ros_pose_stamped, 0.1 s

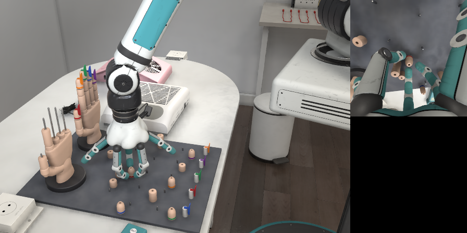R 454 347 35, 0 0 -100, -65 76 0, 30, tips 0 -23 147, 113 -36 129, 14 19 147, -13 18 147, -112 -37 129. Camera -13 907 598, 44 -74 -50, -86 -51 -1
pose: {position: {x: 0.4538, y: 0.3470, z: 0.0349}, orientation: {x: 0.345, y: -0.939, z: -0.001, w: 0.000}}
gripper: {position: 0.0303}
thumb: {thumb_x: 0.0000, thumb_y: -0.0232, thumb_z: 0.1470}
index: {index_x: 0.1127, index_y: -0.0364, index_z: 0.1291}
middle: {middle_x: 0.0140, middle_y: 0.0191, middle_z: 0.1472}
ring: {ring_x: -0.0134, ring_y: 0.0182, ring_z: 0.1470}
little: {little_x: -0.1124, little_y: -0.0368, little_z: 0.1292}

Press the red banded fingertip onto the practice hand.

pose: {position: {x: 0.4530, y: 0.3469, z: 0.0287}, orientation: {x: 0.345, y: -0.939, z: -0.001, w: 0.000}}
gripper: {position: 0.0196}
thumb: {thumb_x: 0.0000, thumb_y: -0.0172, thumb_z: 0.1470}
index: {index_x: 0.1130, index_y: -0.0367, index_z: 0.1293}
middle: {middle_x: 0.0100, middle_y: 0.0141, middle_z: 0.1471}
ring: {ring_x: -0.0094, ring_y: 0.0132, ring_z: 0.1470}
little: {little_x: -0.1119, little_y: -0.0362, little_z: 0.1299}
